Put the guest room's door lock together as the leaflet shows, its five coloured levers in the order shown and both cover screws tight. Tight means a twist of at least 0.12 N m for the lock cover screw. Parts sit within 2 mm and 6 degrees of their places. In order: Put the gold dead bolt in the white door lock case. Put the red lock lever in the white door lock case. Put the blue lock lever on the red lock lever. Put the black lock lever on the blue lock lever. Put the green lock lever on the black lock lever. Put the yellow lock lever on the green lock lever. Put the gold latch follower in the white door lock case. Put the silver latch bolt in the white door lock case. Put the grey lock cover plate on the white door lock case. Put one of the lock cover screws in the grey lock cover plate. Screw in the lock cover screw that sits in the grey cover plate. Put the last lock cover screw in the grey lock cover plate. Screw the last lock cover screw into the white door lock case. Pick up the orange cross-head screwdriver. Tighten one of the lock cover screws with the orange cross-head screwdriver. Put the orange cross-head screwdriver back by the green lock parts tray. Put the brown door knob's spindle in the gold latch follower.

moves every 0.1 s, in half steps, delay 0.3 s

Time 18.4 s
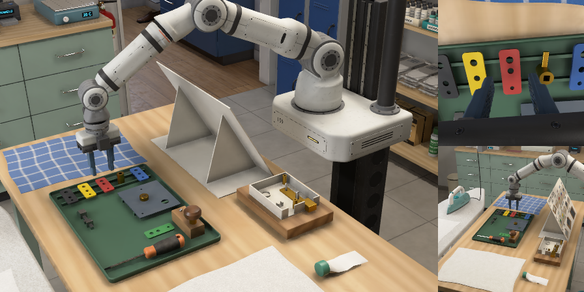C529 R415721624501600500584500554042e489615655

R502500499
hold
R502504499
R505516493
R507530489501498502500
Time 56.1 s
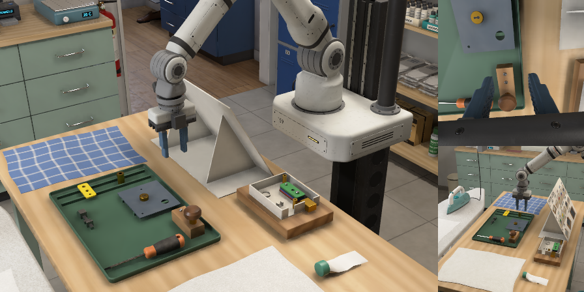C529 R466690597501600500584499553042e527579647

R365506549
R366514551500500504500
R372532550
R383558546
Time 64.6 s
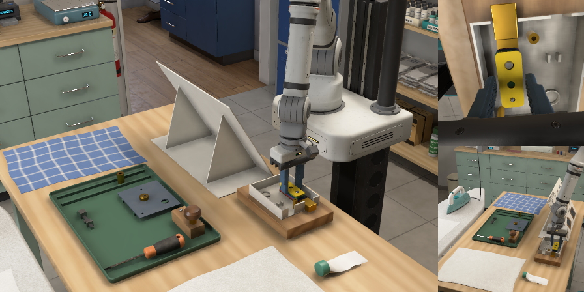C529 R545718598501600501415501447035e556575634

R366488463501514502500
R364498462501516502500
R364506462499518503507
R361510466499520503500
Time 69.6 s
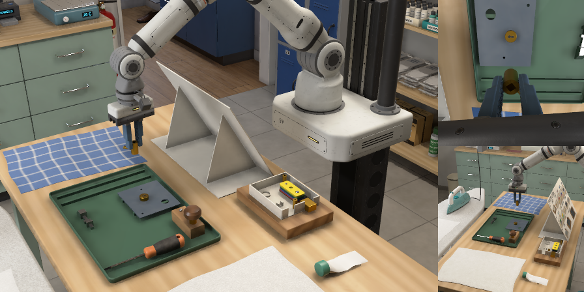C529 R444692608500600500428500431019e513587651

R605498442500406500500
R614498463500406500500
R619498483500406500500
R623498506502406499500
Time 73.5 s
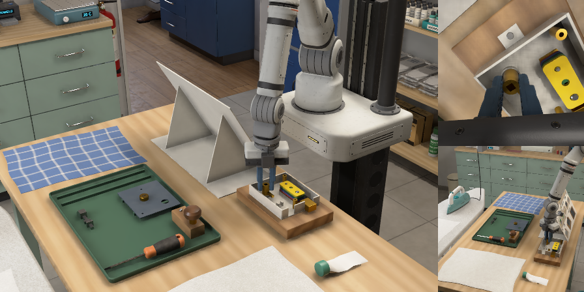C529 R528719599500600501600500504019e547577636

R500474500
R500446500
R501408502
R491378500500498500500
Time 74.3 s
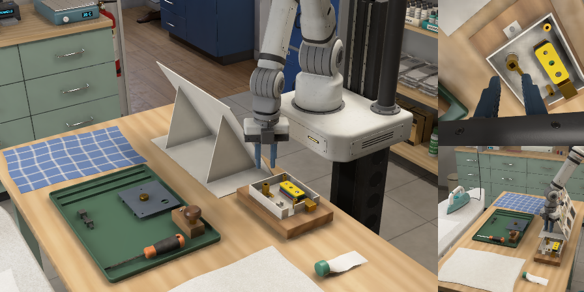C529 R527698599500600500600500505026e553568648

R358466477500486504500
R353486476500486504500
R353498476500484504500
R352500474498484505500
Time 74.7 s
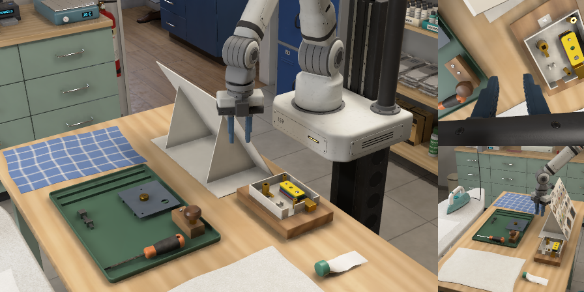C529 R507680595499600500599501513030e552565656

R350502475499482507500
R350502475499482507500
R352502474498482505500
R352504474498484505500
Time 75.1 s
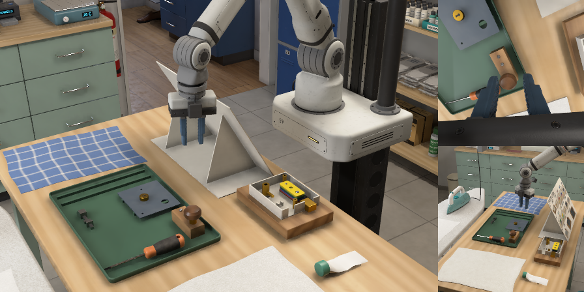C529 R478679589496600499597504524030e537573649

R352506474498484505500
R356516474498484505500
R364544476497484506500
R380576479497484506500
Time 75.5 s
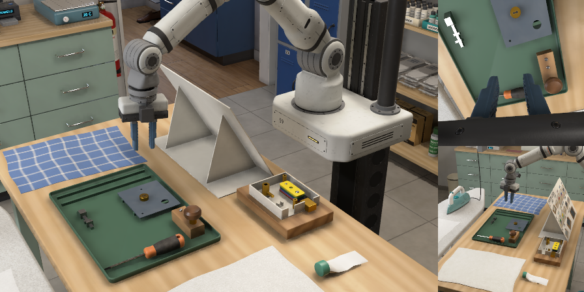C529 R448679584493600498593507535030e520586642

R405608483498484504500
R430628487498486504500
R456640491498488504500
R474634494498490504500
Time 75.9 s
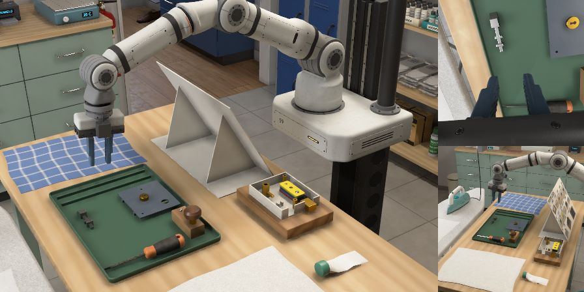C529 R422689579491600496589510545030e503609636

R486610496
R495578498499496503500
R500538500
hold
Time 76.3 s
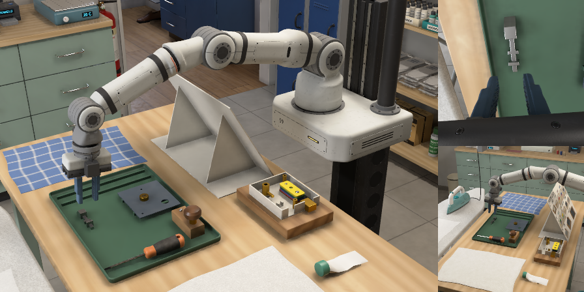C529 R414716577491599494584511553030e494632633

hold
hold
R503516494
R506530490
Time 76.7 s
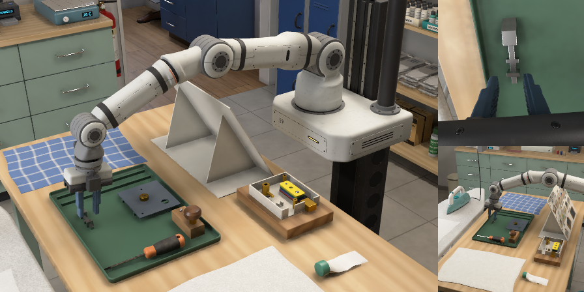C529 R414723577490599494584512553030e492638632

R507542492
R501538497
R501526502
hold
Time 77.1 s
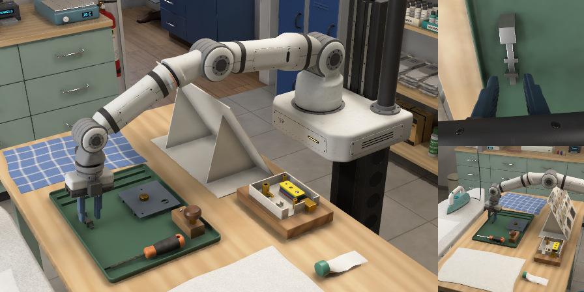C529 R414727576490599494584512553030e492640631

hold
R501498502498500501479
hold
R500498500500500500500
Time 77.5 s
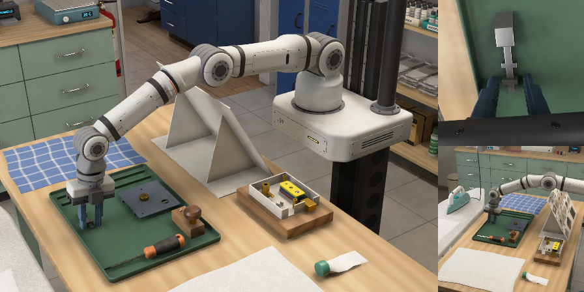C529 R414731576490599494584512553030e492643631

hold
hold
hold
hold
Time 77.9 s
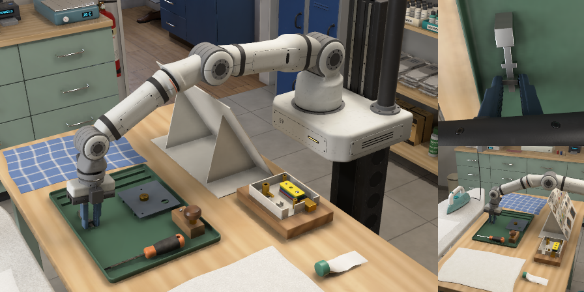C529 R414731576490599493584512553018e492642631

hold
R507476501500508500500
R520450503501520497500
R557426507501544497500
R599426513503566494500
R627438513502584492500
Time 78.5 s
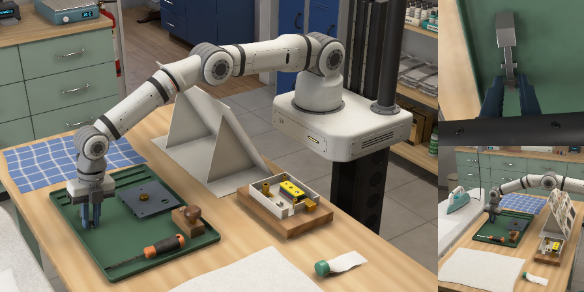C529 R415730576490599494585512552017e492641631

R637458514501594490500
R632478514499598489500
R627486513498598488500
R624490512496598489500
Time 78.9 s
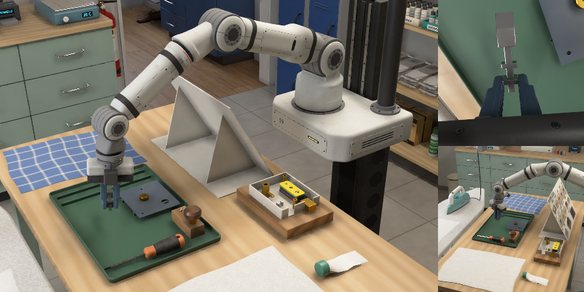C529 R432717578491600498599509513017e502617631

R621492510494598490500
R616492510492600491500
R613492509492600491500
R613492509492598493500
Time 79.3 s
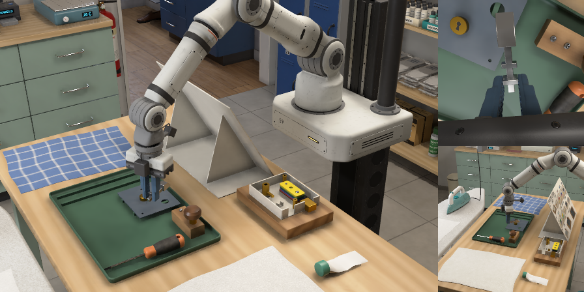C529 R457713581497600500585502447017e514600632

R615492508491598496500
R617492507489598497500
R618492509490598499500
R613494509491590500500
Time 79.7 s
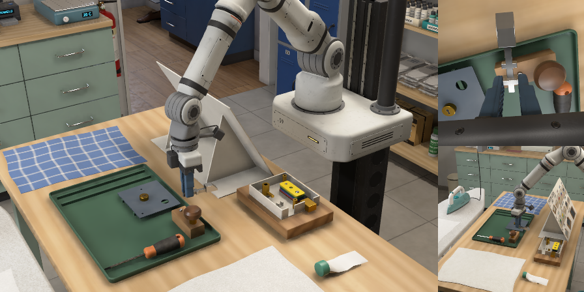C529 R480712583501600495531496405017e525588635

R612494510493584499500
R609498509493576499500
R610500511494570501500
R607506510495562503500
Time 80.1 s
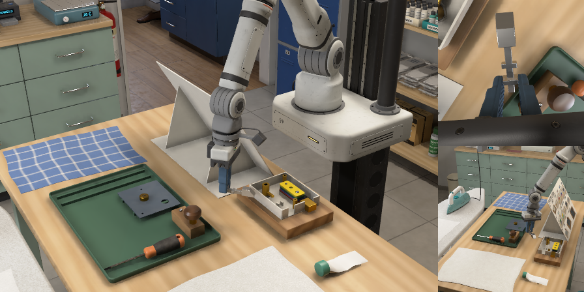C529 R504711585495599490466489407017e539578638

R590514509497550502500
R564524507497534499500
R532520505499518498500
R513510502
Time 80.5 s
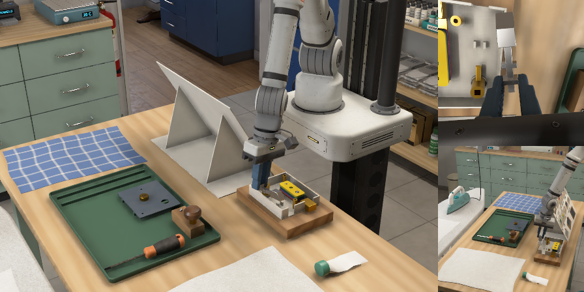C529 R526711587487599490426484435017e552573638

hold
hold
hold
R499500498
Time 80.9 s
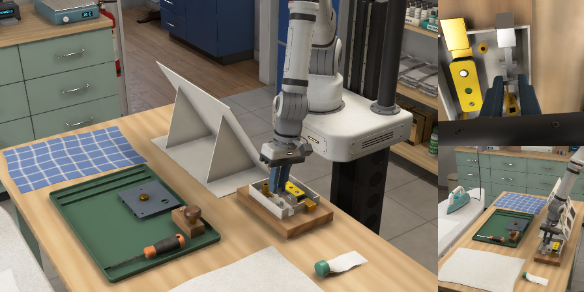C529 R534714589485599491417483447017e556574635

R497502499499500503500
R497506499500500504500
R500508500
R502506499
R503502501
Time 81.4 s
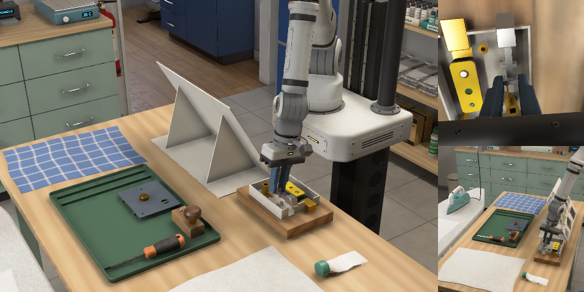C529 R534715588485598491417483447017e556575635

R502500503
R502500503
R501502502501500497500
R500504500506500490500
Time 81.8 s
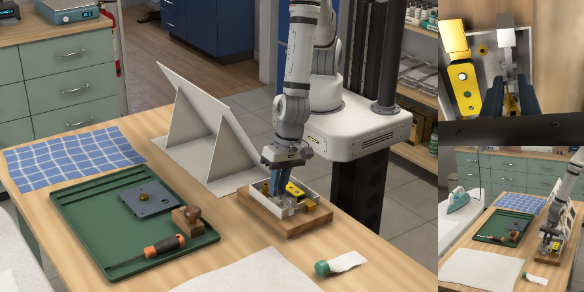C529 R534716588483598492417482447017e556575634

R497506499511500482500
R497508499511500480500
R497510499511500482500
R499510498506500490500
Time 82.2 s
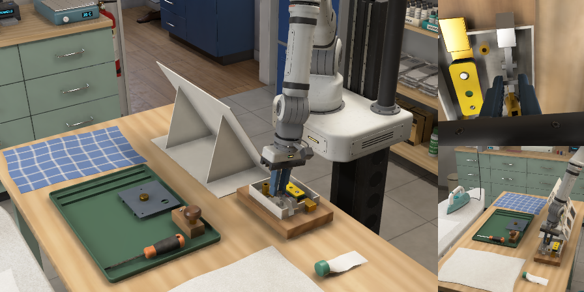C529 R535716589486599493417485447017e556576633

R500510500
R500510500
R500512500
R500512500
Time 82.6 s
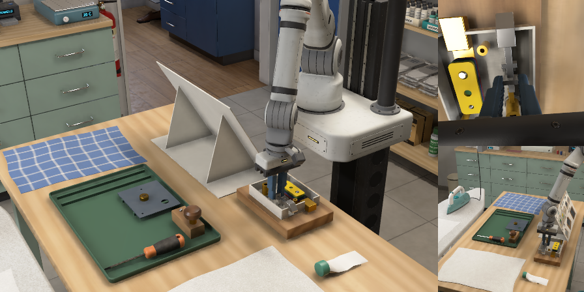C529 R534719589498600501416499446017e551579631

R500500500
hold
hold
hold
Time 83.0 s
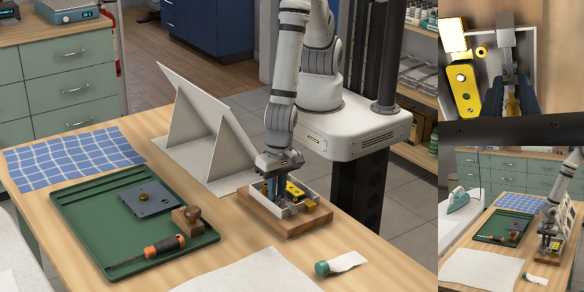C529 R534720589498600500416498446017e551579630

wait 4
R500502500
hold
hold
R500504500
hold
hold
R499502498
hold
R498504501
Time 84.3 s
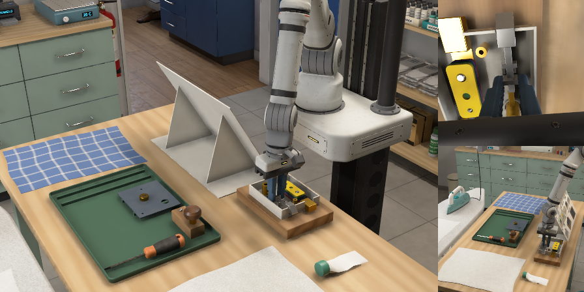C529 R534720589498600500416498446017e551579630

hold
R499502503
R501502502
R501504502
R503504501
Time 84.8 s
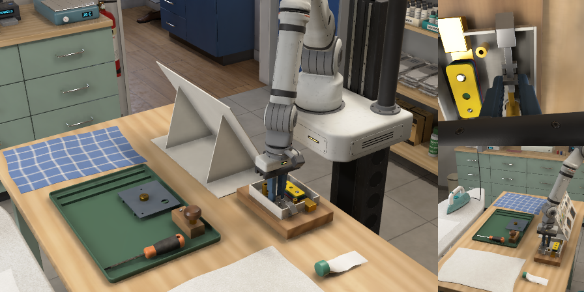C529 R534720589498600500416498446017e551579630

R504504500
R503502498
R501502497
R500500500
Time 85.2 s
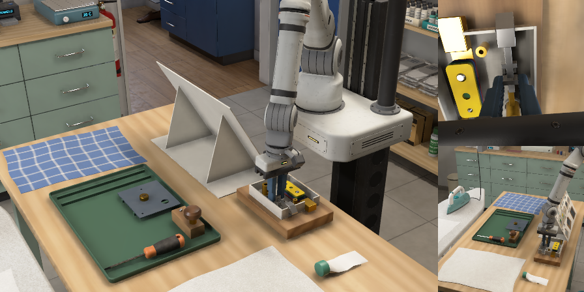C529 R534720589498600500416498446017e551579630

R500502500500502500500
R500504500
R500504500
hold
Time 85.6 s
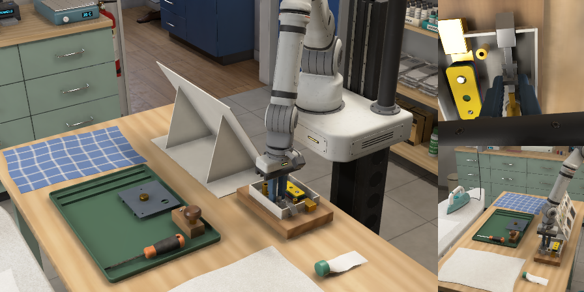C529 R535720588498600501416498446017e551580629

R500502500
R500504500
R500504500
R500504500
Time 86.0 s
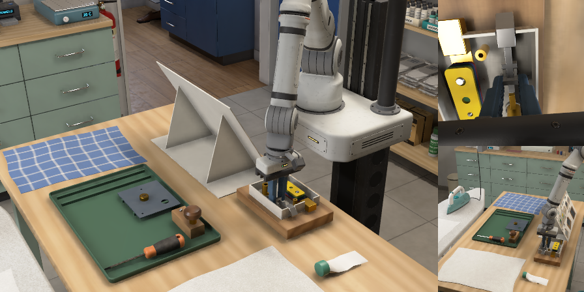C529 R535721589498600501415499447017e551580629

hold
R500504500
R500504500
R500504500
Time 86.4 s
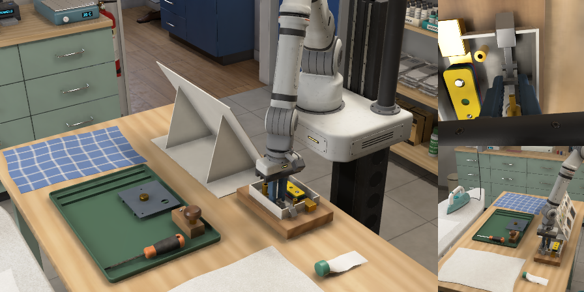C529 R535722589498600501415498447017e551581628

R500504500
R500506500
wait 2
R500504500
R500504500502502499500
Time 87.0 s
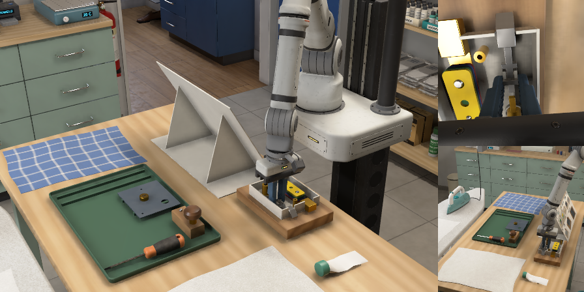C529 R535723589498600501415499447017e550581628

hold
R500500500498500501500
hold
hold
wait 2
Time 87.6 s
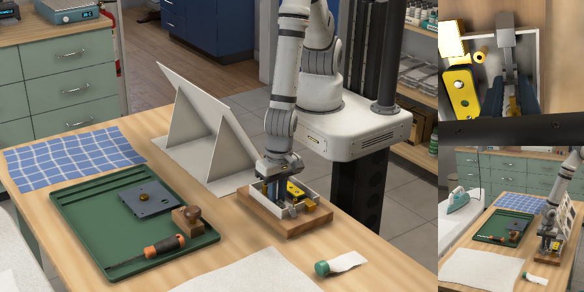C529 R535723588498600501415499447017e550581628

R500500500500500500514
R500500500500500500506
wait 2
R500488500
R500470500
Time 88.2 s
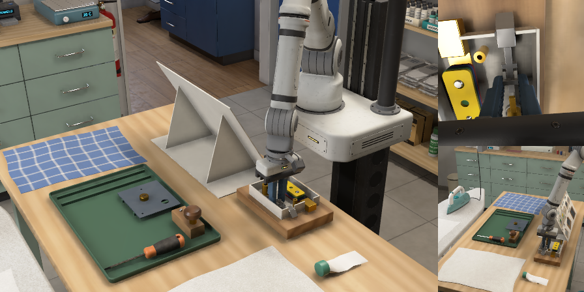C529 R535723588498600501415498447020e551581628

R485446497
R457424492
R418428485
R385454480502498499500
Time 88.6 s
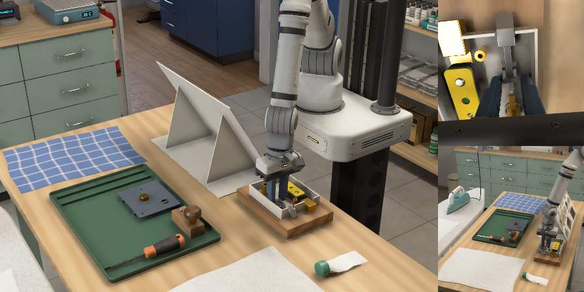C529 R535720588498600501415498447023e551580629

R365482478502498499513
R359494479
R359498490500500500500
R358500505
